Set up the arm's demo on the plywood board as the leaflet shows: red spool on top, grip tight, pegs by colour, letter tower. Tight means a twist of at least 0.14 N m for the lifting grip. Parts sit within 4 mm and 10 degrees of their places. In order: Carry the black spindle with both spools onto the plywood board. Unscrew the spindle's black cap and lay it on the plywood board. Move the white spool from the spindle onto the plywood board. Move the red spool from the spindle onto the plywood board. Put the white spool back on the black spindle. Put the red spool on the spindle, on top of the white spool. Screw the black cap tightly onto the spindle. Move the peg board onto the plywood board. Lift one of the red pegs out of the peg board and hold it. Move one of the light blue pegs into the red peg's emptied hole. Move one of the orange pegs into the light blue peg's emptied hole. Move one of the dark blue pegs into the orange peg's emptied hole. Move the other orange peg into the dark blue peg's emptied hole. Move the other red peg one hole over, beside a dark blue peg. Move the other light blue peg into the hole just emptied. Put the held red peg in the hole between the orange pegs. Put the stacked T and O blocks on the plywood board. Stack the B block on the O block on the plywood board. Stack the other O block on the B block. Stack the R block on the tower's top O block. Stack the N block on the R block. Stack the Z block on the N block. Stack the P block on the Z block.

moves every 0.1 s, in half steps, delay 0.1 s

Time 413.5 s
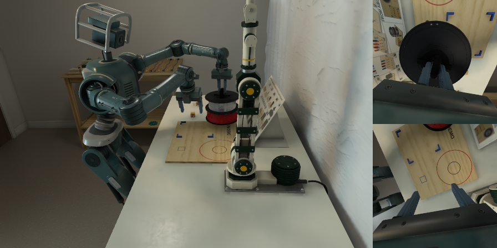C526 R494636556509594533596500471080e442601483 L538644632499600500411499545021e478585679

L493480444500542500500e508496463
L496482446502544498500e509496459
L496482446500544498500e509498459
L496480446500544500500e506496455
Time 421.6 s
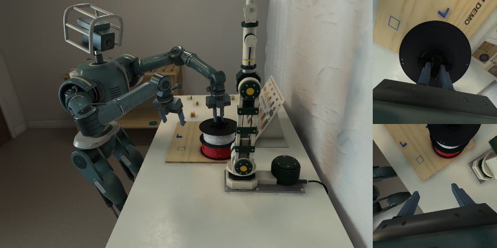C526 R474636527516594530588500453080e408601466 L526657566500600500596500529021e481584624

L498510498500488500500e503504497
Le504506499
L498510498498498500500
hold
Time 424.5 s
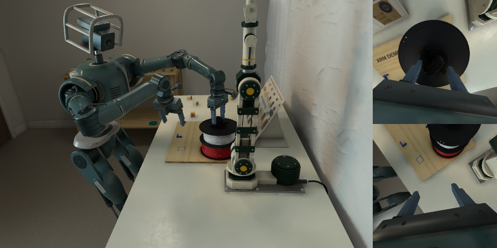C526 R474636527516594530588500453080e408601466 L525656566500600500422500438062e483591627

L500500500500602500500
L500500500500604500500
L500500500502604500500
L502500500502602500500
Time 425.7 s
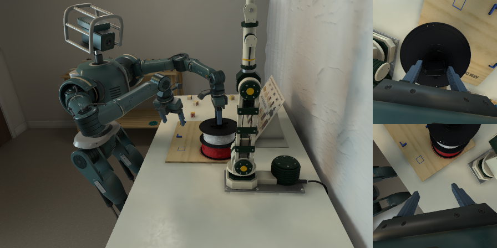C526 R474636527516594530588500453080e408601466 L525656566500600500513500599062e484595628

L500502500500582500500
L500500500502566500500
L500500500502544500500
L500500500500526500500
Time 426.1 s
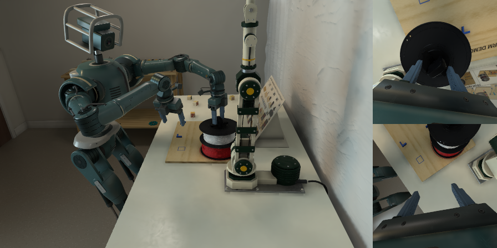C526 R474636527516594530588500453080e408601466 L525656566501600500565500576062e484596629

L500500500500512500500
L500500500
hold
hold
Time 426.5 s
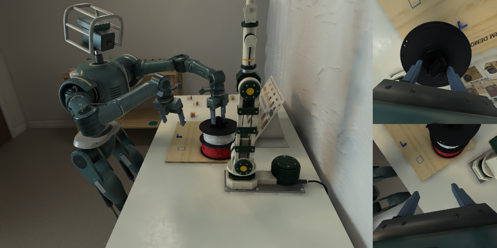C526 R474636527516594530588500453080e408601466 L525656566501600500571500570062e484596629

L500500500500500500460
L500500500500500500460
L500500500500500500460
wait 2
L500500500500500500460
L500500500500500500460
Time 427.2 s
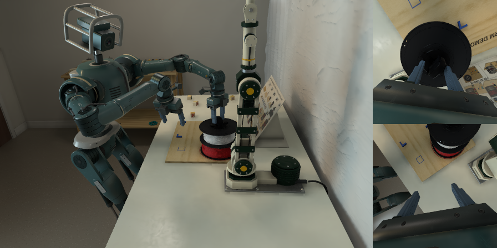C526 R474636527516594530588500453080e408601466 L525656566501600500571500570036e484596629

L500500500500500500464
hold
hold
hold
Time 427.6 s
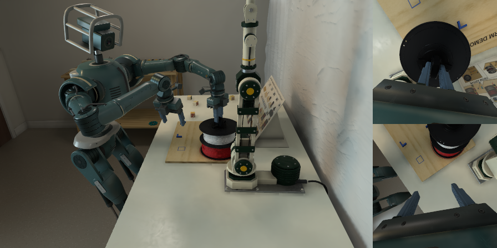C526 R474636527516594530588500453080e408601466 L526656566501600500571499570021e484596629

hold
L500502498498494502500
L500504498498484502500
L498506498498468500500
L498506498498446500500
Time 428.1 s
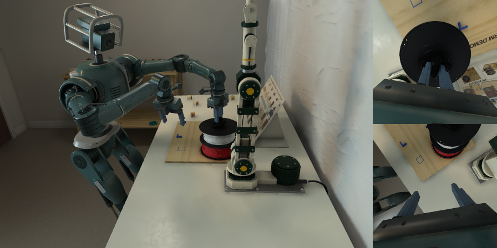C526 R474636527516594530588500453080e408601466 L526656566501600500561499579021e484596629

L500506498498426502500
L500506498498410502500e498496498
L498506498498398500500
L498506498498396500500
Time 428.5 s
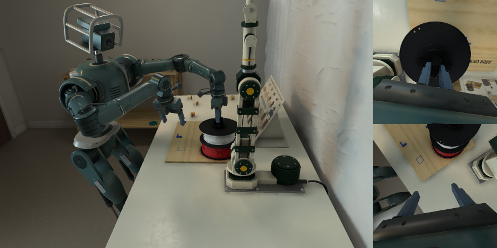C526 R474636527516594530588500453080e408601466 L526656566501600501510499599021e484595628

L500506500496396501500
L500506498496396501500
L500506498497394503500
L500506498496396501500e498492500
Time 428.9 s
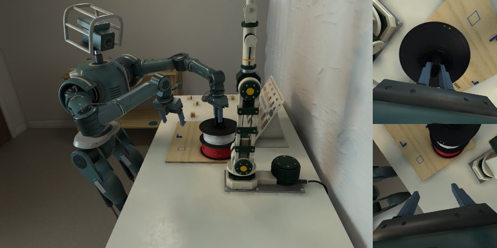C526 R474636527516594530588500453080e408601466 L526656566501600501436500577021e484594628

L500506498496396501500
L500506498496394501500
L500506498496396501500
L498506498496394501500
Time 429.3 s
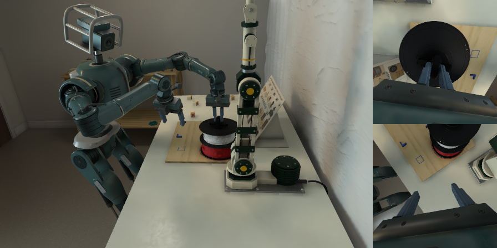C526 R474636527516594530588500453080e408601466 L526656566500600501400500509021e483592627

L498506498496394499500
L498506498496394499500
L498506498496396501500
L498506498496396501500e498488500
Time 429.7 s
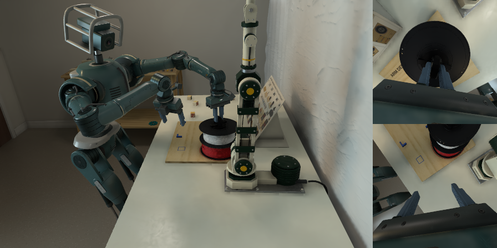C526 R474636527516594530588500453080e408601466 L526656566500600501424501435021e483591627

L498506498498396498500
L498506498498396498500
L498506498498394498500
L498506498498394498500
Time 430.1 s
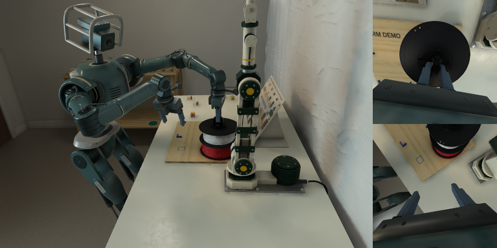C526 R474636527516594530588500453080e408601466 L526656566500600500494500400021e483588626

L497506497498396498500
L497506497500396500500
L497506497500396500500
L496506499500396498500
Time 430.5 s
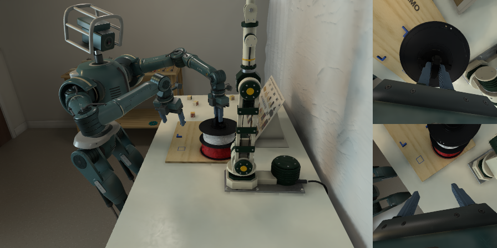C526 R474636527516594530588500453080e408601466 L526655566500600500567500425021e482587626

L496506499498396500500
L498506498498398500500
L497506497500410500500e493486489
L499506496500424500500
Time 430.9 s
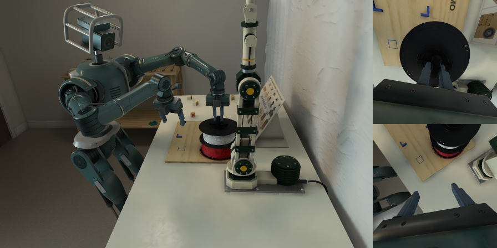C526 R474636527516594530588500453080e408601466 L526655566501600500600499493021e481584625

L500506498498444500500
L500506498498464500500
L500506498500480500500
L500506498500492500500
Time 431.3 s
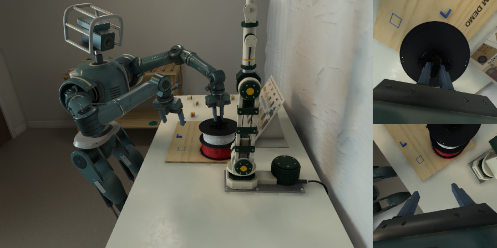C526 R474636527516594530588500453080e408601466 L526655566501600500596499529021e481583624

hold
hold
L500504498498500500540
L500502498498500500540
L500498498500500500540
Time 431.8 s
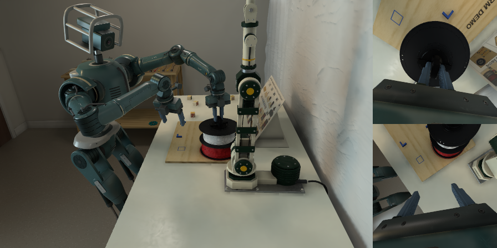C526 R474636527516594530588500453080e408601466 L526655566501600500595499531021e481583624

L500496498500502500540
L500496498498512500540
L498496500500524500540
L500500502500540500500
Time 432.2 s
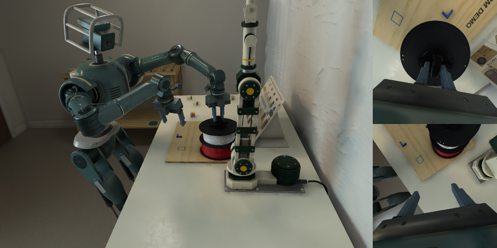C526 R474636527516594530588500453080e408601466 L525655565501600500597499525036e481583624

L500502500500558500500
L500500500502574500500
L500500500502586500500
L502500500500594500500
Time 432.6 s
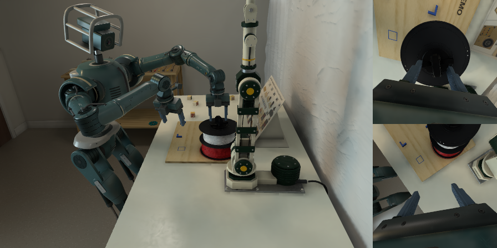C526 R474636527516594530588500453080e408601466 L525655565501600500597499477062e481585625

L500500502502596500500
L500500502502596500500
L500500498502596500500
L500500500500596500500
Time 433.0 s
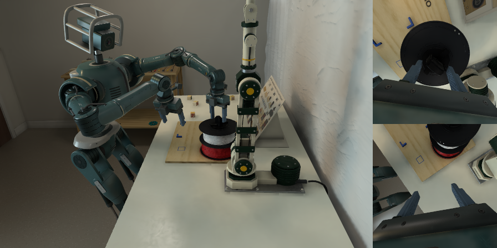C526 R474636527516594530588500453080e408601466 L525655566500600500557500418062e482587626

L500502502500596500500
L500500500502596500500
L500500498502598500500
L500500498502598500500
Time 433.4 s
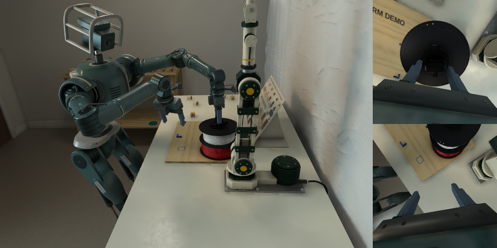C526 R474636527516594530588500453080e408601466 L525655566500600500477500403062e483589627

L500500502500594500500
L500500502500592500500e502502502
L500500500500586500500
L500500498500570500500
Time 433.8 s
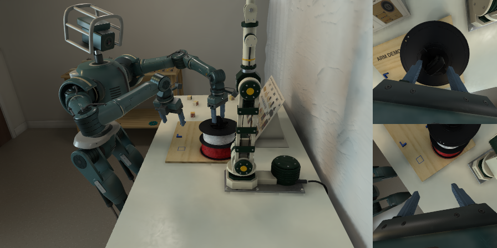C526 R474636527516594530588500453080e408601466 L525655566500600500425500434062e483590628

L500500500502554500500
L500500500502538500500
L500500498500524500500
hold
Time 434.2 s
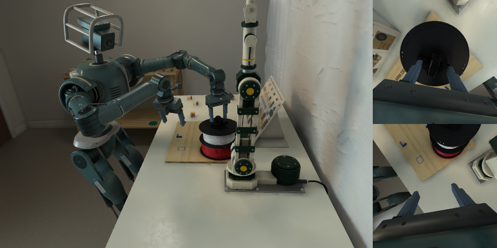C526 R474636527516594530588500453080e408601466 L525655566500600500405500468062e483591627

L500500500500502500500
hold
hold
L500500500500500500460
L500500500500500500460
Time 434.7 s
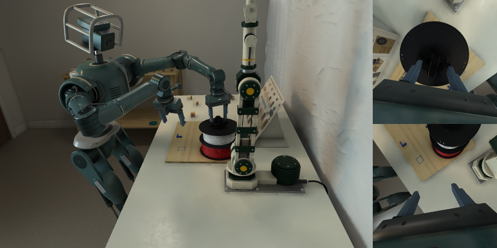C526 R474636527516594530588500453080e408601466 L525655566500600500405500469057e483591628

L500500500500500500460
L500500500500500500460
L500500500500500500461
hold
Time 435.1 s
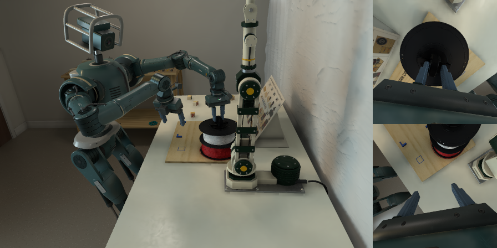C526 R474636527516594530588500453080e408601466 L525655566500600500405500469021e483591628

hold
hold
L500502500500494500500
L500504500500482500500
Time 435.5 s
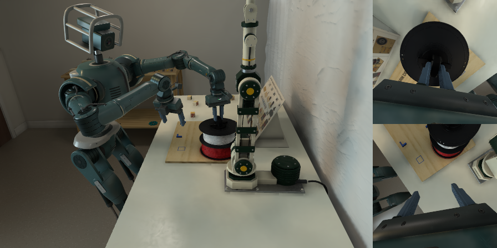C526 R474636527516594530588500453080e408601466 L525655566500600500406500465021e483591627

L500506500498464500500
L500506500498446500500
L500506500500426500500
L500506498500410500500
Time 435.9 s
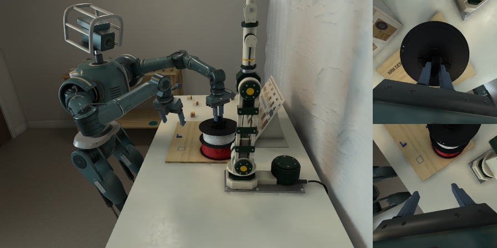C526 R474636527516594530588500453080e408601466 L526655566500600500426500433021e483590627

L500506500498402500500
L500506500498398500500e497488497
L500506498498398500500
L498506498500400500500
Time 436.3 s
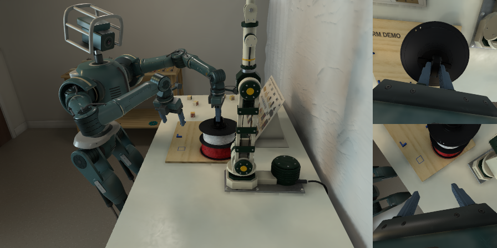C526 R474636527516594530588500453080e408601466 L526655566501600500502500400021e483588627

L498506498498398500500
L498506498498398500500
L500506498498398502500
L500506498498398502500
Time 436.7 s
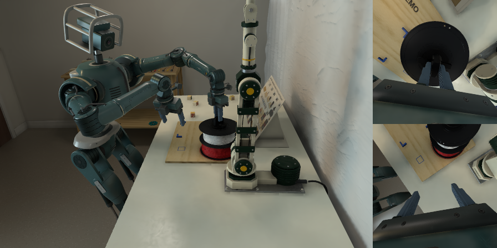C526 R474636527516594530588500453080e408601466 L526654566500600500572500430021e482586626

L498506498498400500500
L498504498498402500500
L498504498498410500500
L498504498498424500500
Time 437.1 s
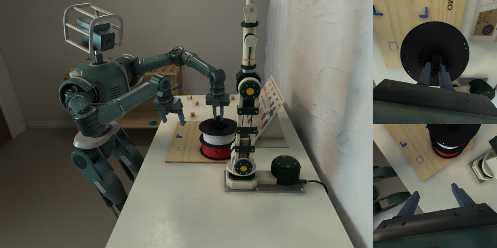C526 R474636527516594530588500453080e408601466 L526654566501600501599499486021e481585625

L498504498498442500500
L500500498498464500500
L500494498498482500500
L498488498498492500500
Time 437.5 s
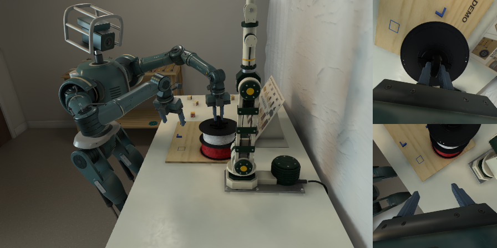C526 R474636527516594530588500453080e408601466 L525654565501600500599499516021e481584625

L500486500
hold
hold
hold
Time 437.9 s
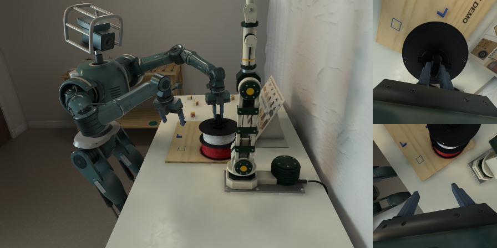C526 R474636527516594530588500453080e408601466 L525652565501600500599500517021e481583625

L499480504e496484499
L501464514500506500500
L510470543500530500500
L517488576502554502500
